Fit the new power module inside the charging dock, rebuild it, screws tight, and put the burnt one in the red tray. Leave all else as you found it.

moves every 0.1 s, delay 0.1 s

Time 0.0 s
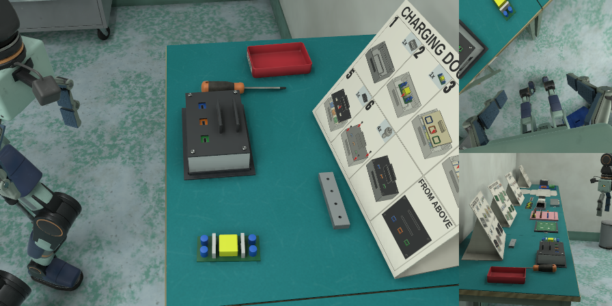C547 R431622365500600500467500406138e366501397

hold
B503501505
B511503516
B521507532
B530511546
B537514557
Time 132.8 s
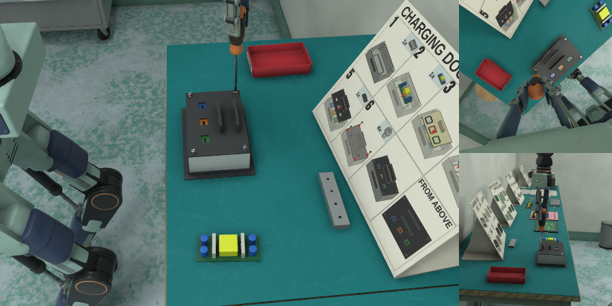C547 R503611445499600500478500402030e433515399

R502505501500441500500e509513482
R501505500500441500500e509514481
R501506500500441500500e509515481
R501506500500441499500e509516481
R500506500500440499500e509517481
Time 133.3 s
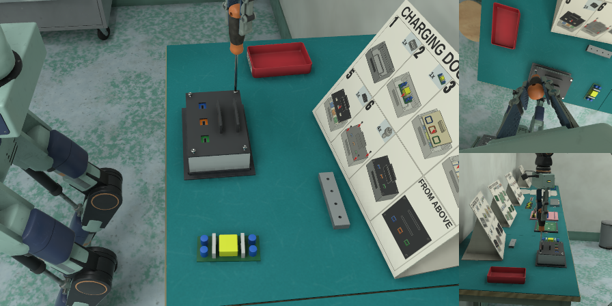C547 R503611446499600500577501437030e438523390

R500506500500441500500e509518482
R500506500500442500500e509519483
R500506499500441500500e509520482
R500506498501440500500e509521482
R500506498501441500500e508522483
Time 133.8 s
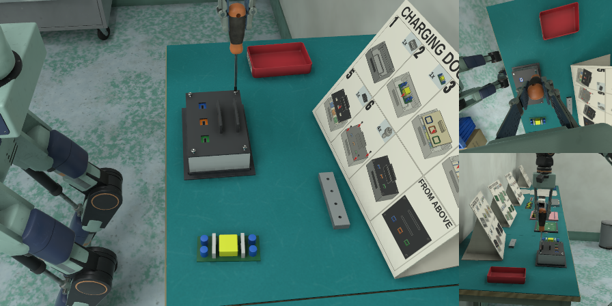C547 R502611447499600499591501541030e443533382

R500505498501446500500e507521485
R501500499501465500500
R502496499501491500500
R502495500501522499500
R502496501500546498500
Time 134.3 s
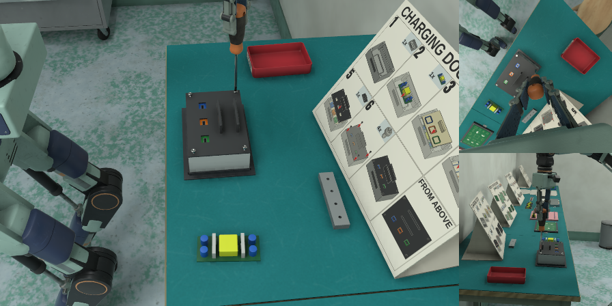C547 R502610446499600500555500583030e444536380

R501498501500555499500e491480512
R502499501500557499500
R503499500500557499500e491483514
R502499500500558499500
R502500498500558499500
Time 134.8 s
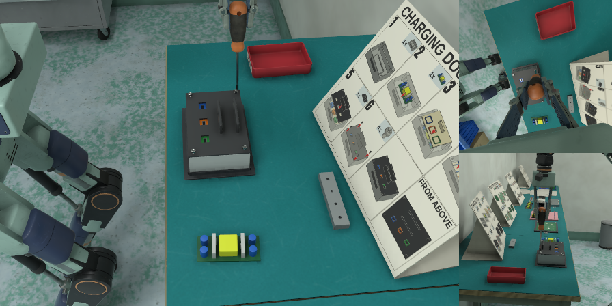C547 R503609446500600500600500492030e439525387

R502499498500557499500e491484514
R502499498501558499500
R501500498501558499500
R500500498500557500500e491487517
R500499498500558500500
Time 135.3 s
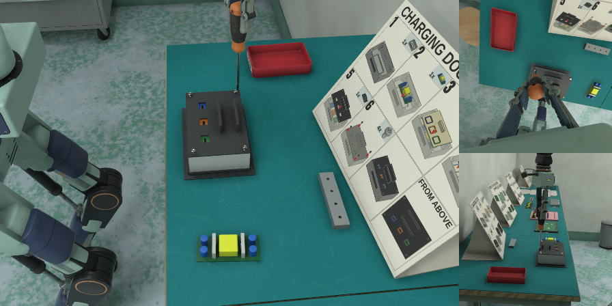C547 R504609445500600500538500407030e434517396

R500500497500558499500e491489516
R499500497500558499500
R498500498500558499500
R497499499500558499500e492492514
R497499499500557499500
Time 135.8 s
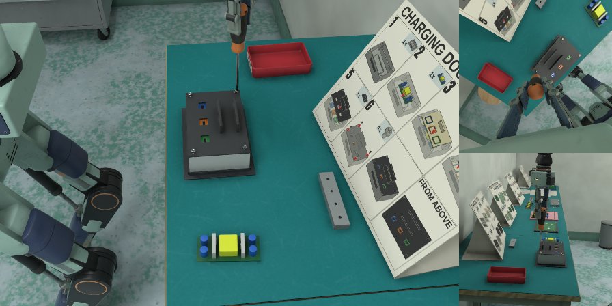C547 R503610444500600500433500425030e429511405

R498500499501557500500
R498500500501557500500
R498499501500557499500
R497499501499558499500e494495512
R497500501500554499500
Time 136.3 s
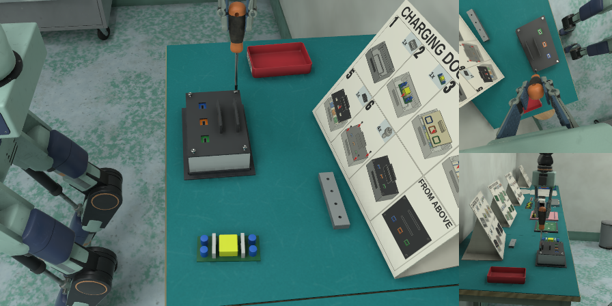C547 R502609444500600500403500525030e425508413

R499506501500534500500
R500509501500511500500
R500507500
R500504499500500500500
hold
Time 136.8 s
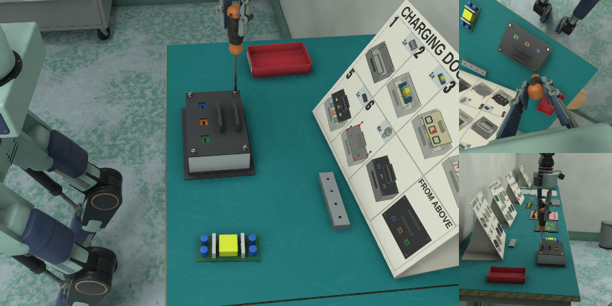C547 R501611444500600500422500562030e425508415

hold
R501504499500475500500
R502504499500450500500
R502505499499442501500e507506485
R503505499499441500500e508507483
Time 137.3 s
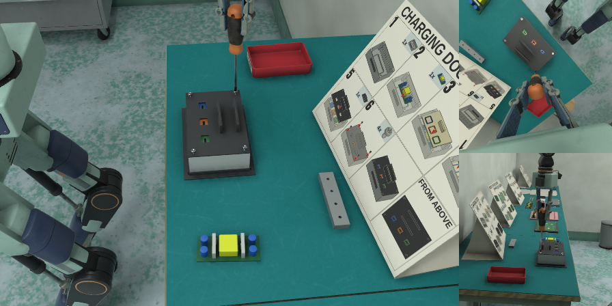C547 R502611444500600500402500520030e427509411

R503505498500441501500e507507483
R503505498500441501500e508507484
R503505499500442500500e507507484
R503505500499440500500e508509483
R503505500499441500500e509511483
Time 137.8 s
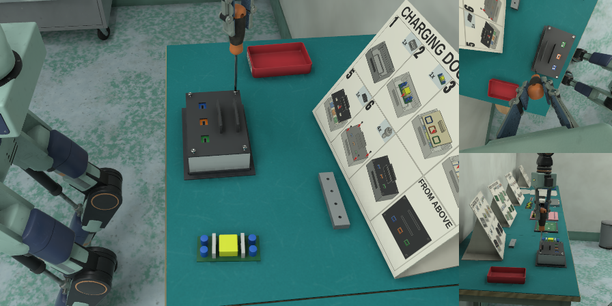C547 R503611445500600500438500422030e431513403

R503505500500441500500e509511483
R502505500500441500500e509511482
R502505501500440500500e509513482
R501505501500442499500e509514482
R501506501500441499500e509515481
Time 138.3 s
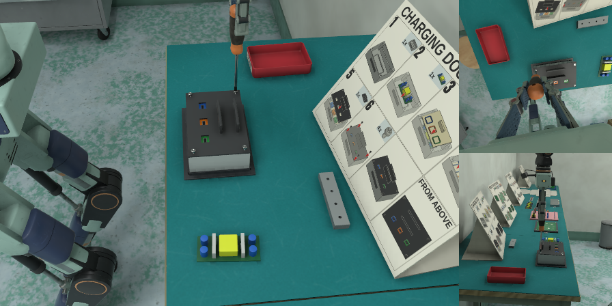C547 R503611446499600500543501410030e436520393

R501506500500441500500e509516482
R501506500500441500500e509517482
R500506500500441499500e509518481
R500506499500442499500e508519482
R500506499501441500500e508520482
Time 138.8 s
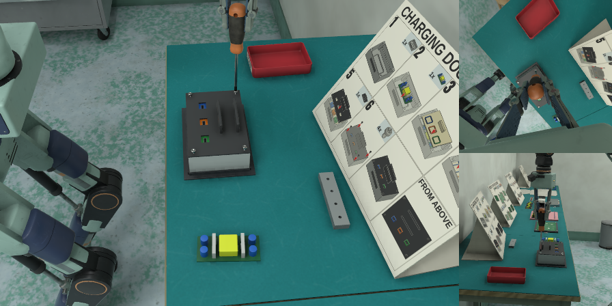C547 R502611447499600499600501497030e442529385

R500506499501440500500e509521483
R500506498501441500500e508521483
R500505498501445500500e507520485
R500500498501465500500e503512490
R501496499501491499500
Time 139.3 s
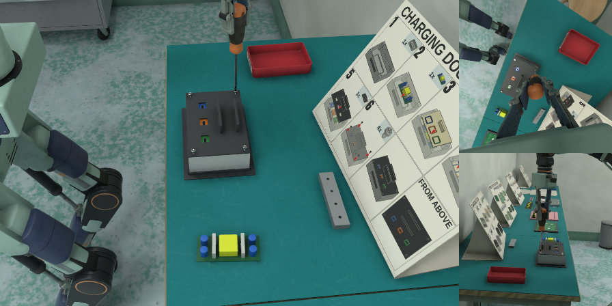C547 R501610446499600500553501585030e445538379

R502494500500522499500
R502495501500546498500e492483509
R502499502500556498500e491481511
R502500500500557499500
R503499500501558500500
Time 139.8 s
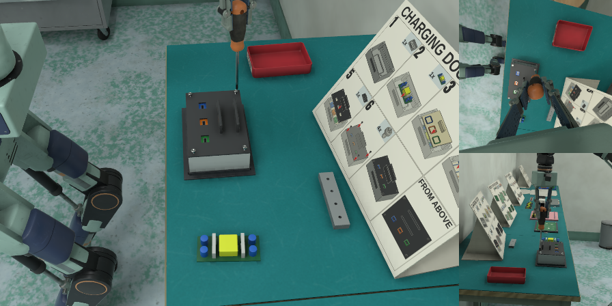C547 R502609446500600500593500536030e441529384

R502499500501558499500e491483514
R502500498500557499500
R501500498500557499500
R501499499500557499500e491485516
R501499498500557499500
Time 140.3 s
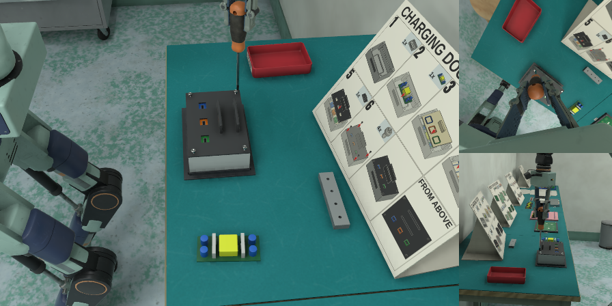C547 R503609446500600500574500432030e436520392

R501500497501558500500
R500500497501558499500e491488516
R499499498500558499500
R498499498500558500500
R498500498500558499500e492491515
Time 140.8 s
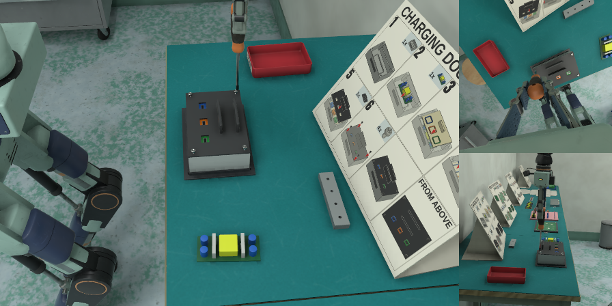C547 R503609445500600500472500404030e431513402

R498500498500557499500
R498500499500557499500
R498499500500557500500
R497499500500557499500e494495513
R498499501500558499500
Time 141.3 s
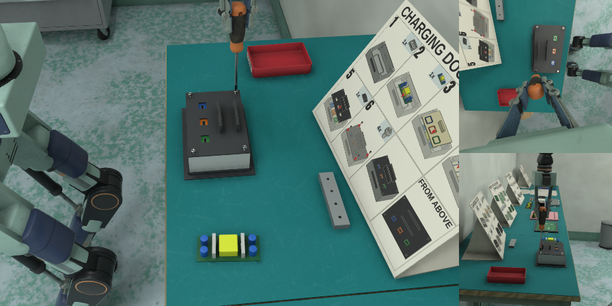C547 R502609444500600500402500481030e427509410

R497500501501559499500
R498501502500553499500
R498505501500532500500
R500508500500511500500
R500507500
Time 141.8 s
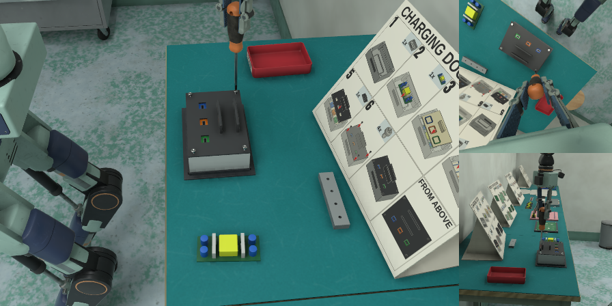C547 R501611444500600500421500561030e425508415

hold
hold
hold
R501504499500475500500e504503491
R502504498500450501500
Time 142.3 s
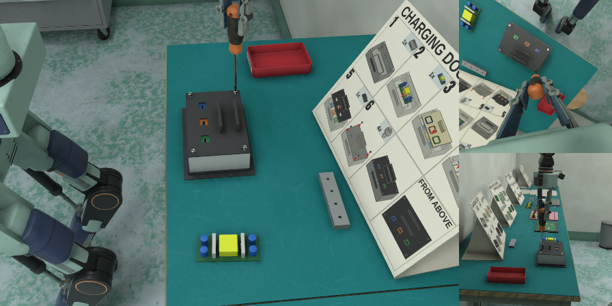C547 R501611445500600500419500559030e426508414

R503503497500441501500
R503503498500442500500
R503502499499441500500e507506484
R503502499499441500500
R503502499500441500500
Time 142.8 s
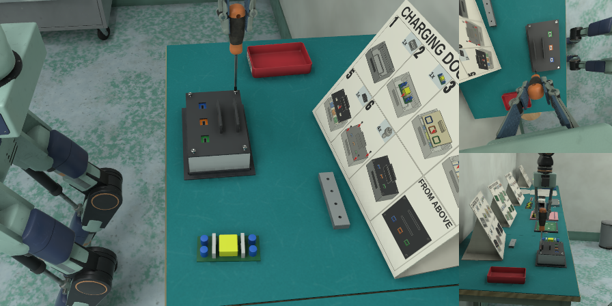C547 R502611444500600500411500455030e429511406

R503502499500441500500e509509483
R503502501499441500500
R503502501499441500500e510512482
R502503501500442500500
R502503500500441500500
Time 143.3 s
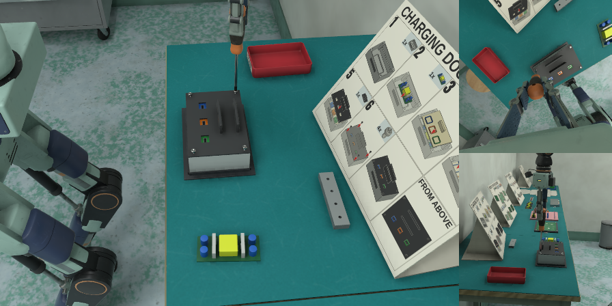C547 R503611445499600500500500400030e434517397

R501503501500440500500e509514481
R501503501500442500500
R500503501500441500500e509516481
R500503501500441500500
R500503500500441500500e509518482
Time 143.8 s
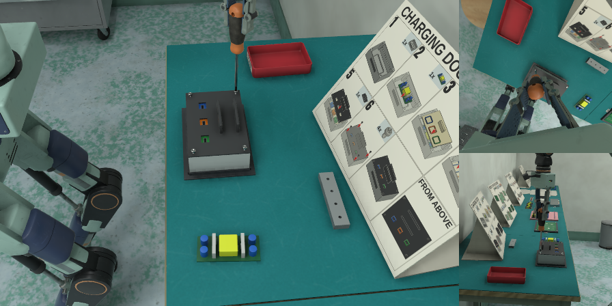C547 R503611446499600500589500455030e439524388

R500503500500440500500
R499503499501441500500e508520482
R499503499501441500500
R499503498501441500500e508522483
R499503498500445500500
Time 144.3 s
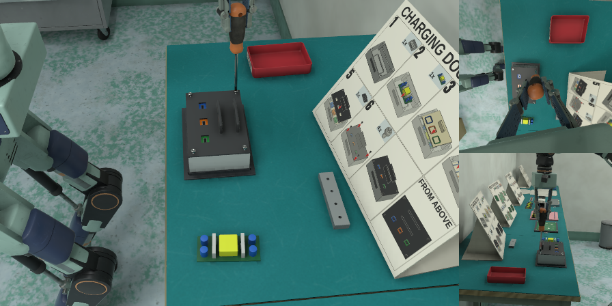C547 R502610446499600500580501560030e444535380

R500503499500465500500
hold
hold
hold
R501499499
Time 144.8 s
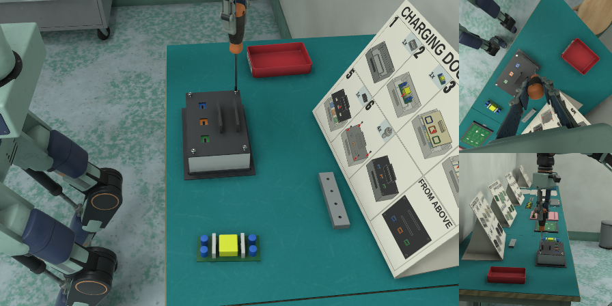C547 R501610446500600499550501587030e445537379

R501494499501499499500
R502487500501497499500
R503482503500495498500e500498501
R505481508499489494500
R506483514499482488500
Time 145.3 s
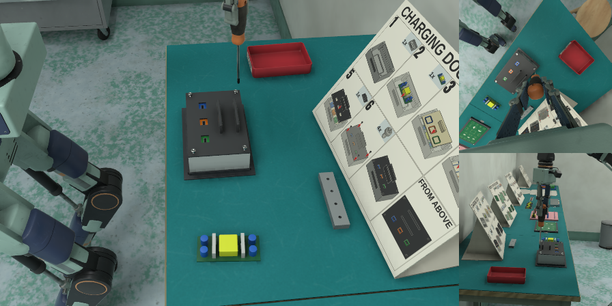C547 R503604448504600500541498591030e444536379

R507495520498475481500
R509508524496471476500
R511521524495474478500e498501497
R513530522495480482500e507507502
R516540517497488490500e516513506
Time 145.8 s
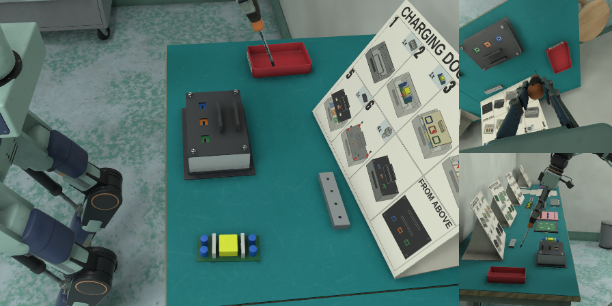C547 R508610460541591502496499600030e443534379

R515543512499496496500e520517509
R511540507501499499500e518518507
R504533503e512514503
R496528500e508511501
R489525499e504508499
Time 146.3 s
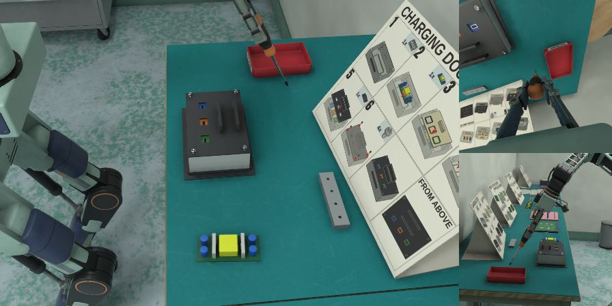C547 R512630463544590504492500600030e451542382

R481524498500500501500e502506498
R475530497499500505500e504508498
R475534496499501507500e506511499
R479537496499501508500e509515499
R480536498500500508500
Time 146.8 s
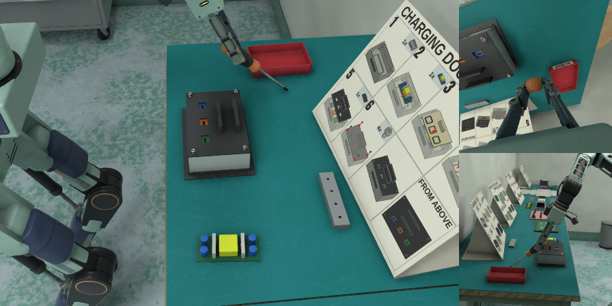C547 R499644462539592503492500600032e452546381

R481533499499500509500
R485531499499500510500
R489528499500500510500e510520500
R492524499500500509500e509520500
R496518499499500507500e507514501
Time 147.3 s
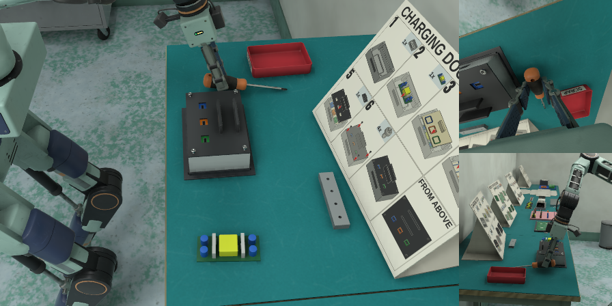C547 R492660462525597502491500600031e458555382

R497512499499500505500
R498508499
R498506499500500503500
hold
hold
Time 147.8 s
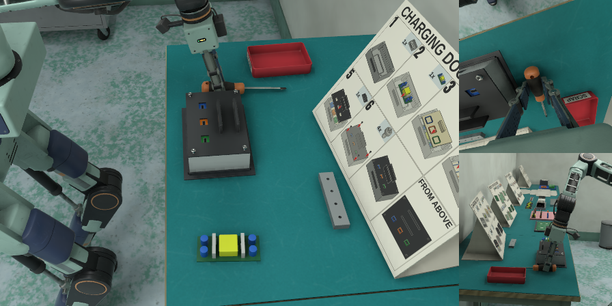C547 R492662462522598502491500600031e459557382

R500500500500500501500
hold
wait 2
R500500500
hold
hold
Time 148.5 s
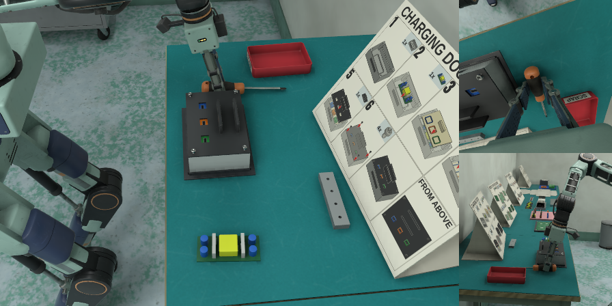C547 R492662462521598502491500600031e459557382

hold
R500500500500500501520
R500500500500500500500
hold
hold
hold
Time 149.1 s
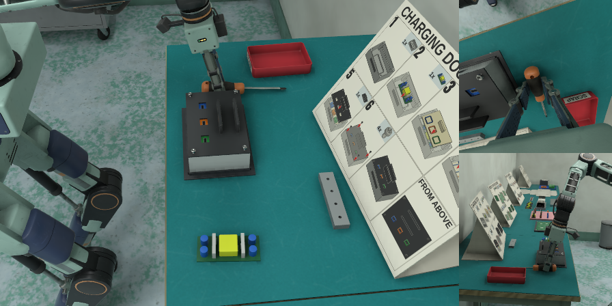C547 R492662462521598502491500600033e459557382

hold
hold
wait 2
R499499500
R498497500
R496488499500501501500
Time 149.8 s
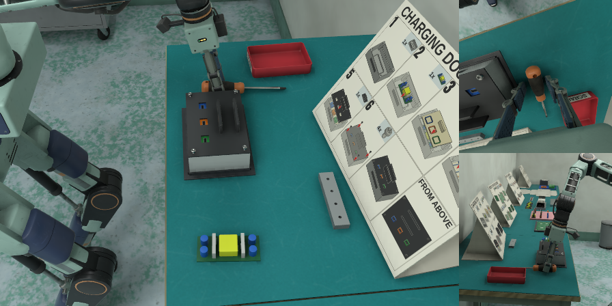C547 R491662462521598502491500600051e458556382

R496477499
R497468499e489483496
R498462498499500500514e487482494
R499462496500502502500e488484494
R501466494500505506500e491489495
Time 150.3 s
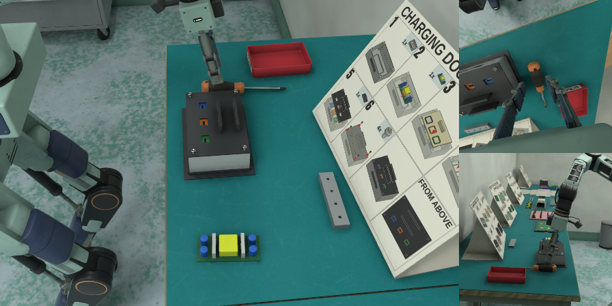C547 R490646461521598502492500600053e452547379

R502474490501512511500
R502485486501520515500
R504493481501527512500
R505498478501532506500e494497493
R505499475500535502500e490494490
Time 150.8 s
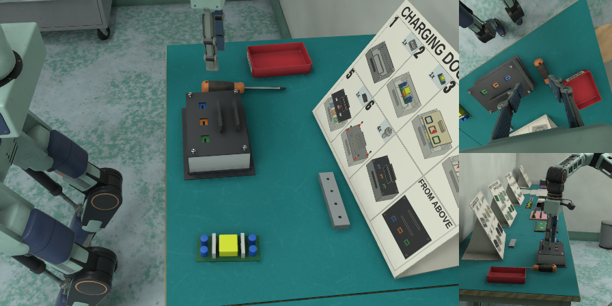C547 R492636453502600500528499596065e449545376

R506500474500535501500
R506500473500535500500
R506500473500535500500
R506500473500536500500e486490493
R506500474500536499500e487491494
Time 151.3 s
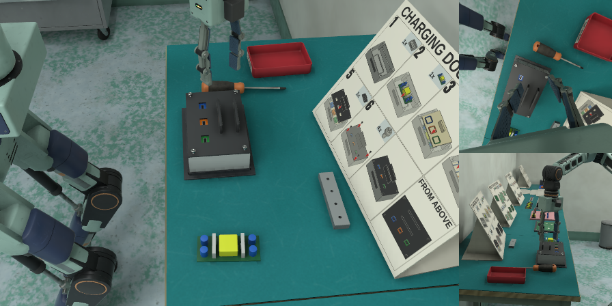C547 R495636439500600500582500557065e442540372

R505500474499532499500e488492494
R506501473499526500500e489494494
R506502477500518500500
R504501484500508500500
R502501490500503500500
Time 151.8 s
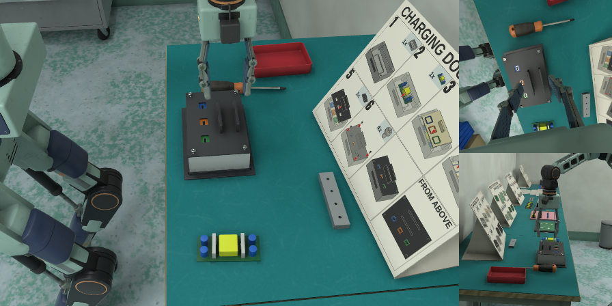C547 R498636425500600500599500512065e436537368

hold
hold
hold
hold
R500501500
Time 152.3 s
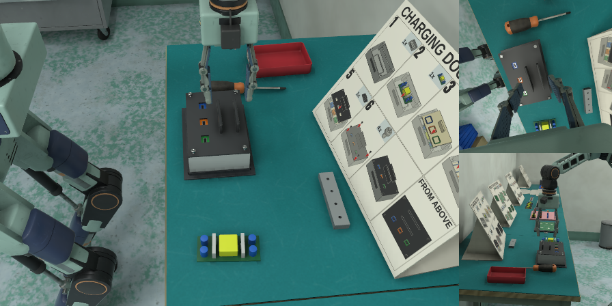C547 R498637424500600500599500510065e436537368

R499507500500499500500
R499514500
R500520500
R500522500
R500518500e507510498
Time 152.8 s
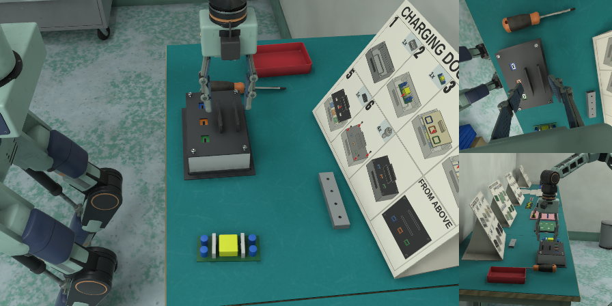C547 R498645424500600500599500511065e439540368

R500512500500499500460
R499507500500499500460
R500502500500500500460
R500500500500500500460
R500500500500500500460
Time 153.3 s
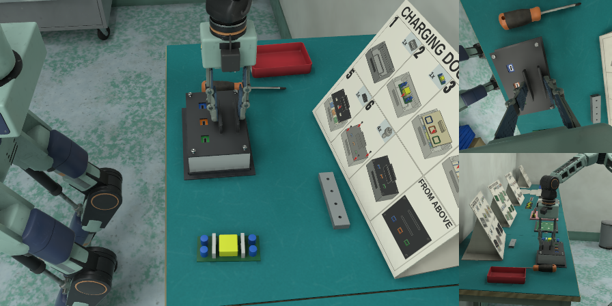C547 R498648423500600500599500512039e440542367

R500500500500500500490
R500500500500500500490
R500500500500500499490
hold
hold
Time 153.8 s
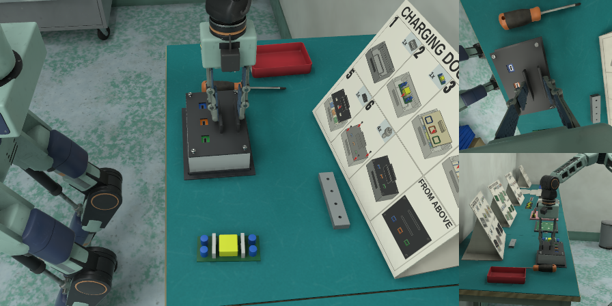C547 R498648423500600500599500512039e440542367

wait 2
R500499500
R500497500
R500493500
R500490500
R500491500
R500493500
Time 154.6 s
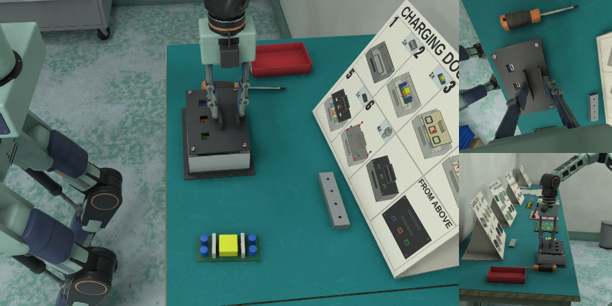C547 R498645424501600500599499512039e439540367

R500496499
R500498499
hold
hold
hold
R514497501
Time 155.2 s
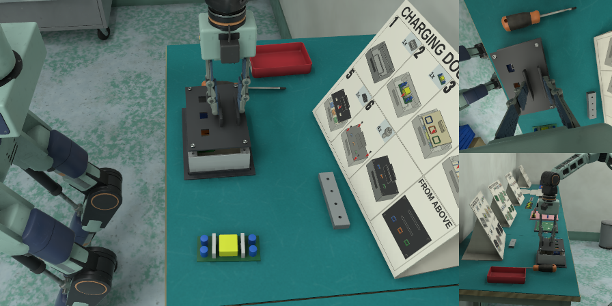C547 R498643423501600500599499512039e438540368

R529494503e517512509
R545496504e527519515
R556498504e533523521
R561499505e535526527
R558501505e532525530
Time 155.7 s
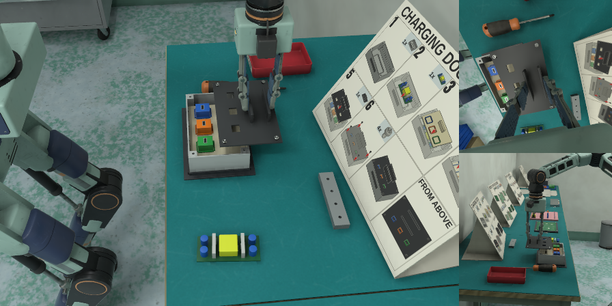C547 R520642425499600501599501512039e453551377

R542504504499500499500e523521524
R525510502
R512525500
R504538500
R500538499
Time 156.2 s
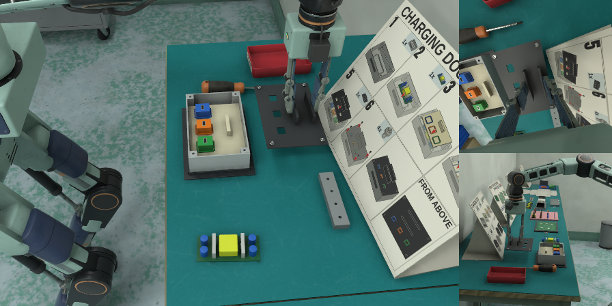C547 R536650427499600500599501512039e462562385

R500528500
R500518500
R500511500
R499505500
hold
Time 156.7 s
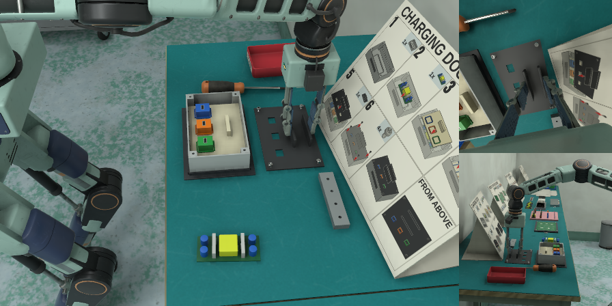C547 R536662426500600500599500512039e463566385

hold
R500500500
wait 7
R500500500500500500519
hold
hold
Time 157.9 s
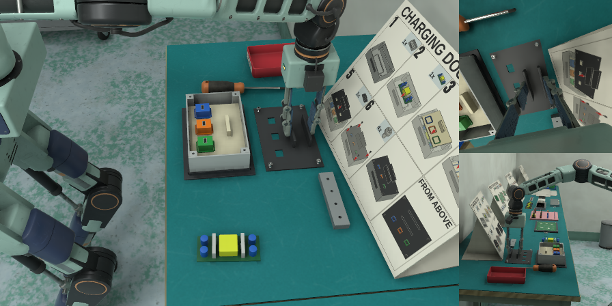C547 R536662426500600500599500512042e463566385

hold
hold
R499492500
R498480500500500500472
R488470499
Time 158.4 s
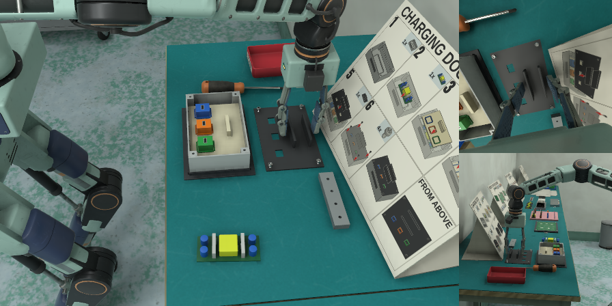C547 R536659427500600500599500512058e462563385

R475464498
R461470497e474468478
R451483496e471472474
R447494495e470475476
R445499495500501501500e469475480
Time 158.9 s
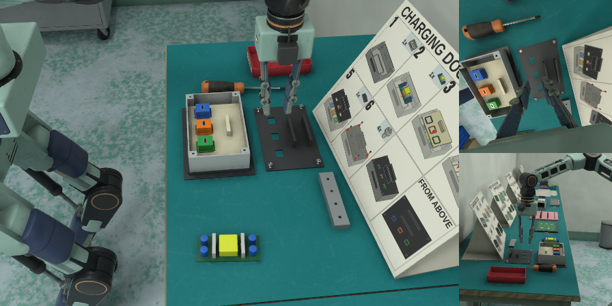C547 R517645425501600500599499512030e448546374

R453501497e474481485
R466500498e481488489
R479500498
R491501499
hold
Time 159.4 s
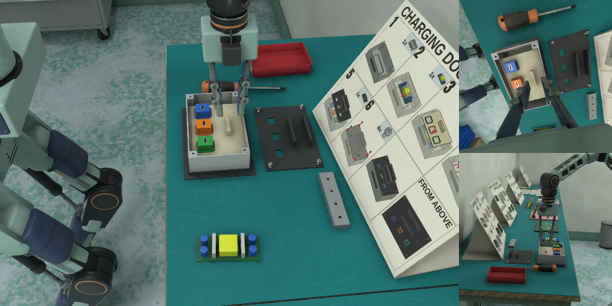C547 R498645423501600500599499511030e439539369

hold
hold
R500501500
R500506500
R500511500
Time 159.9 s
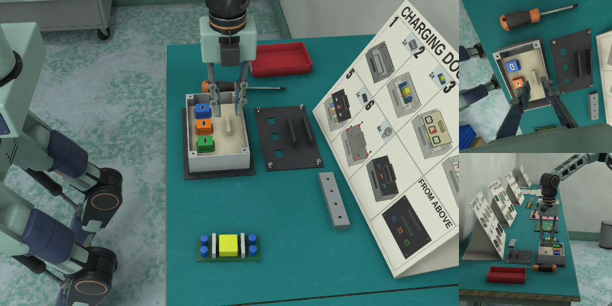C547 R498646423500600500599500511030e439540369

R500517500
R500519500
R500516500
R500511500500500500470
R500506500
